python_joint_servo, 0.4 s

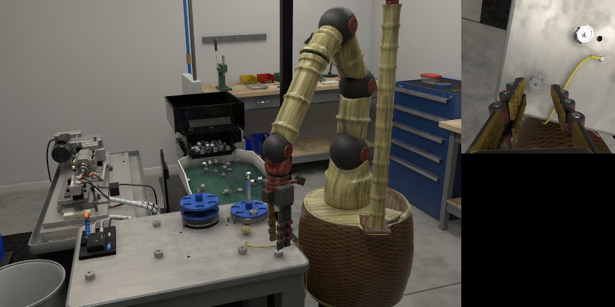R joints -49 -8 30 122 0 35 11, 273 278 60, 0 0 -100, 61 -79 0, 38. Torso joints 158. Base. Camera 275 1406 690, 11 -95 -31, -99 -10 -4
arm.servo_j([-0.853, -0.139, 0.531, 2.130, -0.004, 0.619, 0.200])
arm.gripper.move(0.038)
torso.move(0.158)
base.move(0.000, 0.000, 0.000)

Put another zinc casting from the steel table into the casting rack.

arm.servo_j([-0.857, -0.111, 0.555, 2.122, -0.004, 0.575, 0.203])
